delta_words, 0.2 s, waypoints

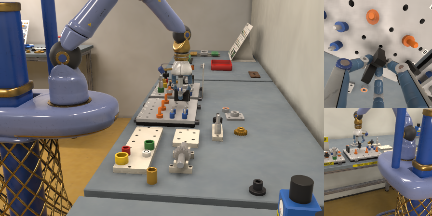R 77 384 1400, 0 100 0, 13 0 99, 9, tips 0 -20 146, 3 6 146, -8 6 143. Base. Camera 446, 0 30 95, 100 1 0

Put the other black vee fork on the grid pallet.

R left 1 down 6 near 1 tipaway 0 close 9t499520490i481484483m515489489 B500500500
